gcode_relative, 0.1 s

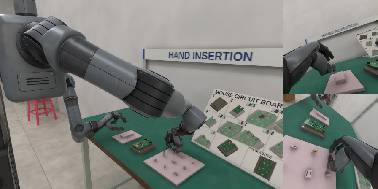R 538 -223 20, -1 4 -100, 24 97 4, 4, tips 17 32 108, 25 61 109, 6 44 75, -13 40 67. L 425 48 75, 84 -24 -48, -53 -21 -82, 26, tips 17 -26 124, 25 -68 125, 6 -68 124, -13 -41 66. Base. Camera -1 -754 460, 55 80 -24, 82 -57 0

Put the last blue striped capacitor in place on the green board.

T1 G91 G1 X0.0 Y0.0 Z0.0 A0.0 B0.0 C0.0 S0.0
T1 M100 (thumb) 0.0 7.2 0.0
T1 M100 (index) -1.1 -4.6 0.3
